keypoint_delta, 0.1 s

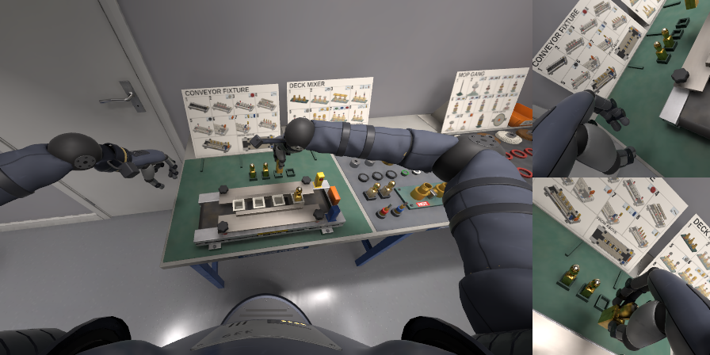R 47 445 443, -1 100 1, -14 -1 99, 20, tips 15 29 124, 23 63 125, 6 64 125, -10 41 57, -22 41 52. L -310 428 349, 1 100 0, -42 0 -91, 30, tips 15 -24 124, 24 -69 126, 6 -69 126, -10 -40 66, -21 -39 59. Base. Head 0 50. Camera 602, 0 77 64, 100 0 0

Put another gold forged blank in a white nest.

R497495451498500513502501483t501520494i499489497m499490496r500500500l500500500 L500500500498500495502500503t500500500i500500500m500500500r500500500l499500500 B500500500
